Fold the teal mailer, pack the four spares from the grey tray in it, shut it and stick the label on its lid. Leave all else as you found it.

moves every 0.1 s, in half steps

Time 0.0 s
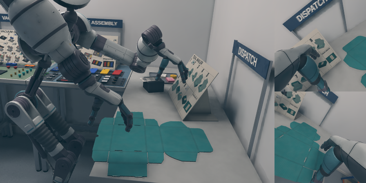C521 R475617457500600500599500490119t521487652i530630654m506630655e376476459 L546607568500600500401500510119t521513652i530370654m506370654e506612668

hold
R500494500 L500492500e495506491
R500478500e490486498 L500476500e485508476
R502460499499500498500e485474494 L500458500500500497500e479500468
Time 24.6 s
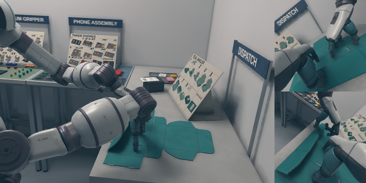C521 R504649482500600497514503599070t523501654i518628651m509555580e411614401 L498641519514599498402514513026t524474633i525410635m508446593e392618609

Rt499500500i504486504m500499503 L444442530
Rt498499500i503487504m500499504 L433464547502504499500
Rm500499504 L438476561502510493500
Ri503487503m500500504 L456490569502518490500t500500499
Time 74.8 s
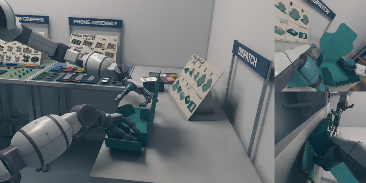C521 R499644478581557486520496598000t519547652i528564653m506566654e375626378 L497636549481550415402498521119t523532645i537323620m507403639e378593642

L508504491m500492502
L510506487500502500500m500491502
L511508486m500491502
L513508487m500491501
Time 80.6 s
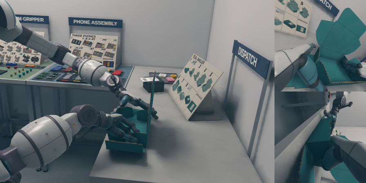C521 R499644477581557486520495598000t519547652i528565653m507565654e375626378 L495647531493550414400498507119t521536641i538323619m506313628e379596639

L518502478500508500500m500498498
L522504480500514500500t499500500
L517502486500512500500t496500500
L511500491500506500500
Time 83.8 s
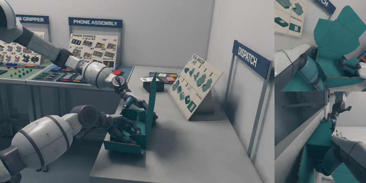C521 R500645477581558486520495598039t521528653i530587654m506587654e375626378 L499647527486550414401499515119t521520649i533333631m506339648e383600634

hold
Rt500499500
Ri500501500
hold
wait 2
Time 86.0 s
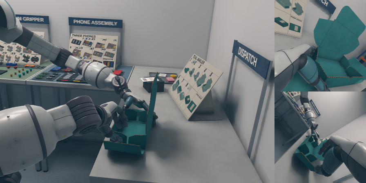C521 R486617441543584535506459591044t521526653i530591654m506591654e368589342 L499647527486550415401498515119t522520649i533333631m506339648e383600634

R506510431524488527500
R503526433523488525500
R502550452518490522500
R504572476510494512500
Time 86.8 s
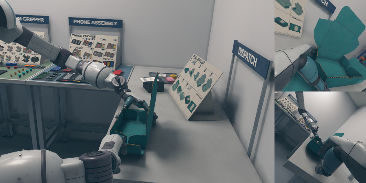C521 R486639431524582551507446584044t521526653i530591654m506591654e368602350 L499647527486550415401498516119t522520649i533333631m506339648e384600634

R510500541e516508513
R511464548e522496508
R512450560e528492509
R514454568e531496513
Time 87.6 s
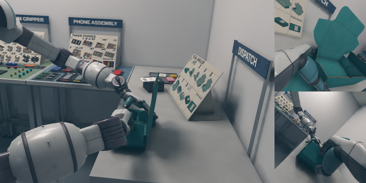C521 R492628459524583550507447584044t521526653i530589654m506591654e381603357 L499647527486550415401499516119t522521649i533333631m506339648e383600634

R515502565502500499500
R512516560504500499500
R510524554506500498500i500502501m501500500
R510528544
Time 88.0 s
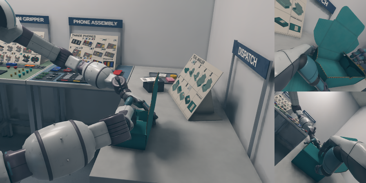C521 R494631472525581553507444583045t521526653i530591655m506591654e386608365 L499647527486550415401499515119t522521649i533333631m506339648e383600634

R507522531506502498500
R502510522512504498500
R499504511512504498500e488516507
hold
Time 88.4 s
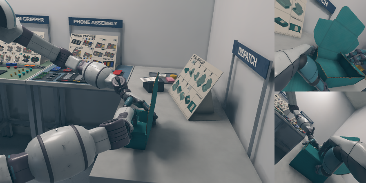C521 R495633476526578557508439579046t521525653i530592655m506591654e385612369 L499647527486550415401499515119t522521649i533333631m506339648e383600634

R500502500
Rt501500500i499499499
hold
Ri500498499
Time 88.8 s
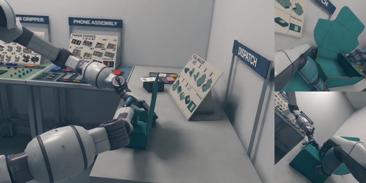C521 R495633476527577557508439579046t521525653i529592654m506591654e385612369 L499647527486550414401499515119t522521649i533333631m506339648e383600634

R500502500502500499500i500499500
R492498496513498497500t501504500i500497500m500499500
R485494491526496494500t501506500i500496500m500498500
R487492487532494492500
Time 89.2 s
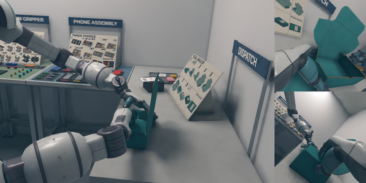C521 R493632475528569567504430571042t522527653i529589654m506590654e381617371 L499647527486550415401499516119t522521649i533333631m506339648e383600634

R496492488533494493500t500506500i501497500m500498500
R500494490531496493500m500498500
R499496493526496494500t500503500
R497496497515498496500i500498500m500498500
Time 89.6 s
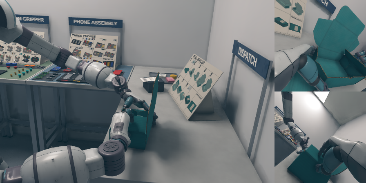C521 R492630473528553580498417555038t521529653i530587654m506588654e376626379 L499647527486550415401498516119t522521649i533333631m506339648e383600634

R500498500i500499500
Rt500501500
Ri500501500
Rt500502499i499500500
R500504497t501506499i500497500m500499500
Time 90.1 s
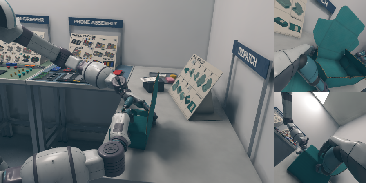C521 R492629473529552580498416555037t521529653i530587654m506586654e376627380 L499647527486550415401498516119t522521649i533333631m506339648e383600634

R501508494t501507499m500498500
R501510494e500498497
R501510494t500504499i500497499m500498499e500498497
R501508494t500503499i500497499m500498499e499500498
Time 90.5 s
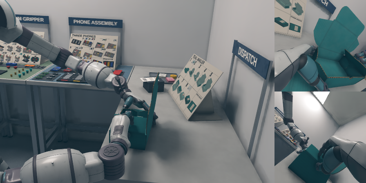C521 R492631472529552580498416555029t522535652i530584654m506584654e376627380 L499647527486550415401498516119t522521649i533333631m506339648e383600634

R499508496t500503500m500498500e500502500
R499506496t500503500i500497500
R500506497t500503500i500496500m500498500
R502504499t500504499i500495499m500497499
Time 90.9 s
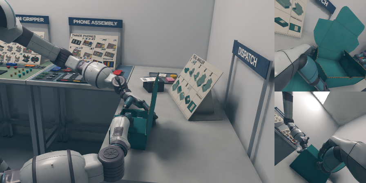C521 R492632471529552581498416555022t522539652i530582654m506582654e375627380 L499647527486550415401499516119t522521649i533333631m506339648e383600634

Rt500505499i500494499m500497500
Rt500506499i500494499m500497500
Rt500502500i500497500
Rt500499501
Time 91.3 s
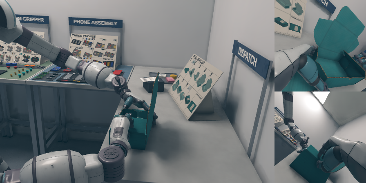C521 R492632471529552580498416555015t522543652i530578654m506578653e375627380 L499647527486550415401499516119t522521649i533333631m506339648e383600634

Ri500498500
R500498503t499500500m500499500
R499494506t500502499i500496499m500498500
R500496503t500501500i500498500
R500502500i500499500
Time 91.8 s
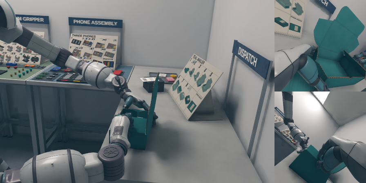C521 R492632471529552580498416555014t522542652i530576654m506577653e375627380 L499647527486550415401499516119t522521649i533333631m506339648e383600634

R500506497t500502500i500499500
R502506499
Ri500497499m499499500
hold
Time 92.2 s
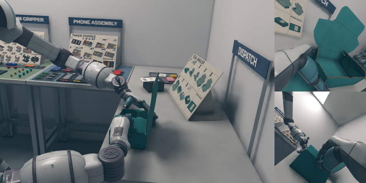C521 R492632471529552581498416555012t522544652i530577654m506576653e375627380 L499647527486550415401499516119t522521649i533333631m506339648e383600634

R500502500500500500500
Rt500501500
hold
hold
R501500502
hold
R500502500m500499500
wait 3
Ri500497500 Lt499505498i505497497m500496496
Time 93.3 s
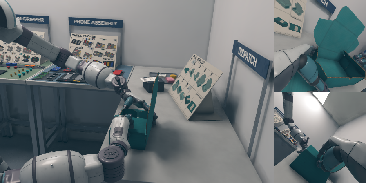C521 R492632471529552581498416555010t522544652i530576654m505574653e375627380 L499647527486550415401499516119t521521649i533333631m506339648e383600634

Rt500501500 Lt499507497i508497497
Lt500508496i508497497
Rm500499500 Lt501503498i506498497m500500499
Lt502497501i502498498m500502501
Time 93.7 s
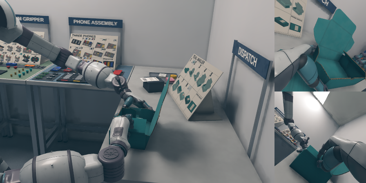C521 R492632471528552581498416554009t522545652i530575654m505574653e375627380 L499647527486550414401498515119t521529645i540327625m506336644e384600634

R501502502t500502499 Lt500493503i499497496m500502502
Lt497493503
Lt497493503
Rt500501500 Lt498493503
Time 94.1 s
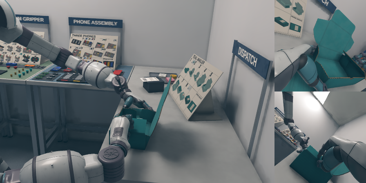C521 R492632471528552581498416555009t522545652i530575654m505574653e375627380 L499647527486550415401498515119t519525647i538326624m506337646e384600634

Lt499493503i501497497m500501500
Lt498493503i500497497m501502501
hold
Lt504503499m501502501
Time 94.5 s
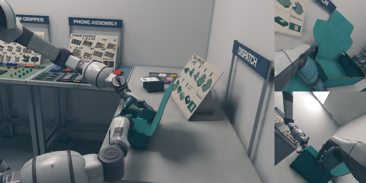C521 R492632471529552581498416555009t522545652i530575654m505574653e375627380 L499647527485550415401497516119t516520649i537324621m505336645e384600634

Lt507503499i499505505m501508504
Lt507502500i497507508m501510505
Lt508500500m502510505
Lt506497501i497504505m502510505
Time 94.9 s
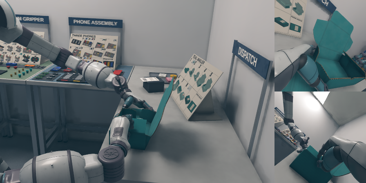C521 R492632471529552581498416555009t522545652i530575654m505574653e375627380 L499647527486550415401498515119t522526647i535328627m505341648e384600634

Lt503493502i497508507m502510505
Lt503493502m502510504
Lt499493503
hold
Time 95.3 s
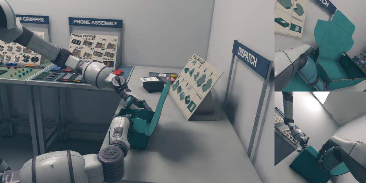C521 R492632470528552580498416555009t521544652i530574654m505574653e375627380 L499647528487550414401498515119t524526646i531335633m506346650e383600634

hold
hold
Lt493498501i503503503m500496498
Lt494494503i502508507m500494497
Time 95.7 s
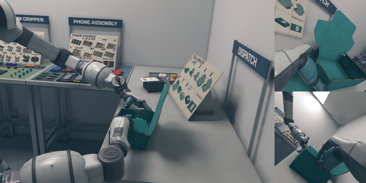C521 R492632471528552580498416555009t522545652i530574654m505574653e375627379 L499647528487550414401498514119t521524647i531336633m506346650e383600634

Lm500493496
Lm500498499
Lt499495502m500502501
Lt497495502i501506505m500504502
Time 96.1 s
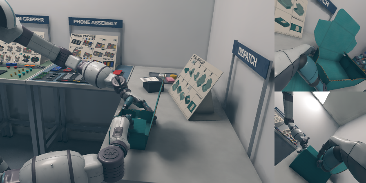C521 R492632471528552580498416555009t522544652i530574654m505574653e375627380 L499647528487550414401498514119t517522648i531338635m506341647e383599634

hold
hold
hold
R503508503500496500500
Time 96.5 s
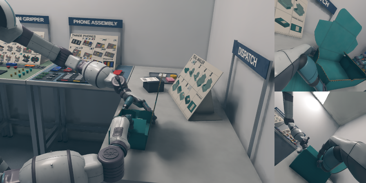C521 R492632470528552580498416555009t522544652i530574654m505574653e375627379 L499647528487550414401498514119t516521649i530339636m506343649e383599634

R503512500500494500500
R503518500
R503520503
R503522503
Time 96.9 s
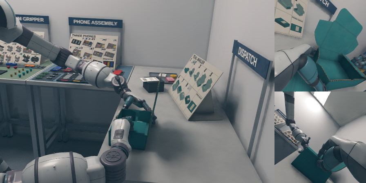C521 R492634470526552581497416554009t522546652i530577655m505575654e377627381 L499647528487550414401498514119t516521649i531339636m506343649e383599634

R501524502500500500500
R501526502
R501528504i500492498 Lt497496501m500501501
R501526504i500491498 Lt496495501m500502501
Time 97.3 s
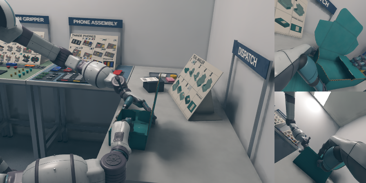C521 R492636470527551582496416554013t521546652i530582656m505578655e376628382 L499647528487550414401498514119t515520649i531339636m506343649e383599634

Lt496495501m500503502
hold
Lt499496502m500504502
Lt500496502
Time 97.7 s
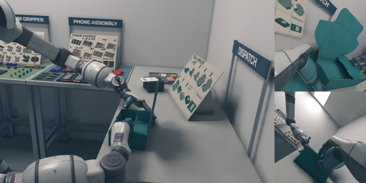C521 R492637470527551582496416554014t521547651i530583656m505580655e376628382 L499647528487550414401498514119t512519649i531339637m506344649e383599634

hold
Rt501500500
R501516504497500503500e502494493
R499502506490502503500
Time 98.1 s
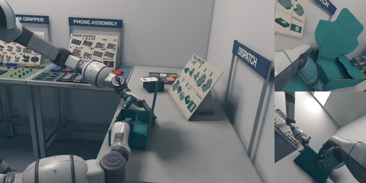C521 R492637470527551582496416554014t521547651i530583656m505580655e376628382 L499647528487550414401498514119t513519649i531340637m506344649e383600634

R497486505483504504500t501499500
R497480505475506507500t500501500i500491498m501495499
R499480506472506510500m501498500
R501482507468504511500
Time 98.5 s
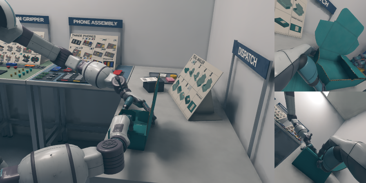C521 R492634471527565571503426567011t521544652i530576655m506574654e377621373 L499647527487550414401498515119t513519649i531341637m506345650e383600634

R501486507466504512500t500504499i500497499m500499500
R504488507465506513500
R501492507464506516500t501505499e545428463
R501492507466504515500t500503499i499497499e550430472
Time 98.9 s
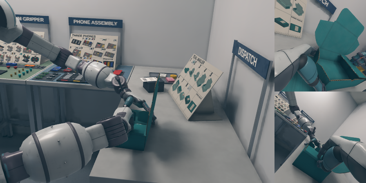C521 R492632471521584551513446583008t521545652i530574654m506573654e386606363 L499647527486550414401498515119t513519649i531341638m506345650e384600634

R502494506466504512500
R503498503478502508500t500501500m500499500
R501500502490500503500i500498500
hold
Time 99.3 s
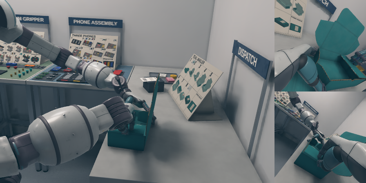C521 R492631472516592535517462591005t522547652i529573654m506573654e393598361 L499647527486550414401498515119t513519649i532341638m506345650e384600634

Ri500498500 Lt497495501i500504503m500498498
R500504500500500500500t500501500m500499500 Li501505504m500497497
Lt496494501i501506504m500496497
Lt498495502i501507505m500499500
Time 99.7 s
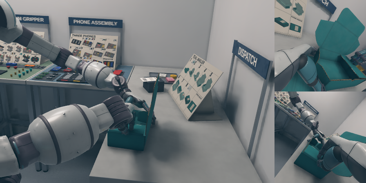C521 R492631472516592535517462591004t522547652i529572654m506572654e393597361 L499647527486550414401498515119t511518649i532342639m506342647e384600634

R495506497500502500500t500501500i500497500m500499500 Lm500501501
R491508495 Lt501495502i501507505m500502502
R492512494500502500500t500502500i500497499
R496514495m500499500
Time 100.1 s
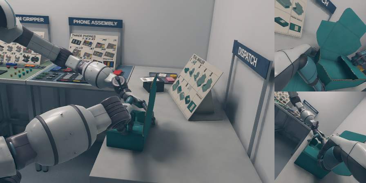C521 R490631471516592535518462591003t521549652i529572655m506571654e391597360 L499647527486550415401498515119t512518649i533345640m506343649e384600634

R499518496i500497499
R499524498
R500530500
R500534500
